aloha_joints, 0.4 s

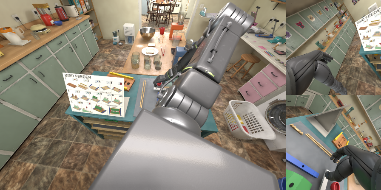R joints 18 115 -87 104 51 23 24, 236 -572 132, 4 -13 -99, 96 28 0, 35, tips 13 15 104, 20 63 105, 6 62 105, -8 34 55, -18 33 50. L joints 92 61 -96 125 44 -56 64, 533 171 312, 25 -6 -97, -93 25 -26, 81, tips 13 10 103, 18 -89 104, 3 -90 105, -11 -90 102, -24 -88 86. Torso joints 873. Base. Head -60 52. Camera 91 -66 676, 31 -53 -79, -87 -50 0
[1.612, 1.073, -1.670, 2.174, 0.760, -0.972, 1.118, 1.00, 0.013, 0.010, 0.103, 0.018, -0.089, 0.104, 0.003, -0.090, 0.105, -0.011, -0.090, 0.102, -0.024, -0.088, 0.086, 0.310, 2.007, -1.524, 1.807, 0.891, 0.397, 0.413, 0.43, 0.013, 0.015, 0.104, 0.020, 0.063, 0.105, 0.006, 0.062, 0.105, -0.008, 0.034, 0.055, -0.018, 0.033, 0.050, 0.873, 0.000, 0.000, 0.000, -1.046, 0.907]

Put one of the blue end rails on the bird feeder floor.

[1.613, 1.074, -1.670, 2.176, 0.759, -0.973, 1.119, 1.00, 0.013, 0.010, 0.103, 0.018, -0.089, 0.104, 0.003, -0.090, 0.105, -0.011, -0.090, 0.102, -0.024, -0.088, 0.086, 0.345, 1.994, -1.565, 1.820, 0.914, 0.388, 0.361, 0.43, 0.013, 0.015, 0.104, 0.020, 0.063, 0.105, 0.006, 0.062, 0.105, -0.008, 0.034, 0.055, -0.018, 0.033, 0.050, 0.873, 0.000, 0.000, 0.000, -1.044, 0.907]
